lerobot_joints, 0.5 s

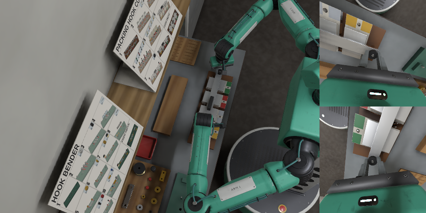R joints 72 57 -89 122 75 -84 127, 465 -250 57, -1 0 -100, 88 48 -1, 25. L joints 75 40 -92 120 -106 85 -88, 460 131 57, 0 0 -100, -19 98 0, 25. Torso joints 598. Base. Camera 387 742 1755, 17 -38 -91, -95 -31 -4
{"right_j1.pos": 72.4, "right_j2.pos": 57.0, "right_j3.pos": -89.1, "right_j4.pos": 121.7, "right_j5.pos": 74.5, "right_j6.pos": -83.5, "right_j7.pos": 126.8, "right_grip.pos": 23, "left_j1.pos": 74.9, "left_j2.pos": 40.0, "left_j3.pos": -92.5, "left_j4.pos": 119.8, "left_j5.pos": -106.3, "left_j6.pos": 85.3, "left_j7.pos": -88.2, "left_grip.pos": 23, "t1.pos": 598.4, "forward.pos": 0.0, "left.pos": 0.0, "turn_left.pos": 0.0}

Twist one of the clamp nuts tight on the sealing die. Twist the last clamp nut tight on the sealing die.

{"right_j1.pos": 72.1, "right_j2.pos": 56.9, "right_j3.pos": -88.8, "right_j4.pos": 121.9, "right_j5.pos": 74.0, "right_j6.pos": -83.4, "right_j7.pos": 130.2, "right_grip.pos": 40, "left_j1.pos": 74.9, "left_j2.pos": 39.9, "left_j3.pos": -92.5, "left_j4.pos": 119.8, "left_j5.pos": -106.3, "left_j6.pos": 85.3, "left_j7.pos": -88.6, "left_grip.pos": 40, "t1.pos": 598.6, "forward.pos": 0.0, "left.pos": -0.1, "turn_left.pos": 0.0}
